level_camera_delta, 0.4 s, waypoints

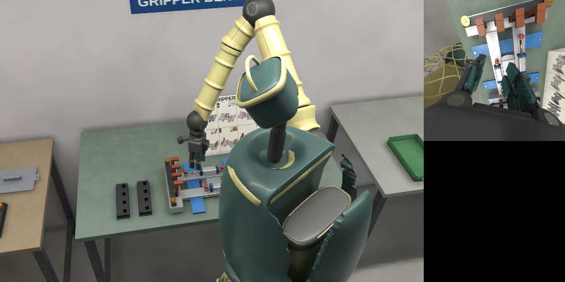R -43 1330 1294, 0 100 0, 30 0 95, 44. Base. Camera 1568, 1 68 73, 100 -2 0

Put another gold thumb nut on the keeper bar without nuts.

R602478602499487499500 B500500500
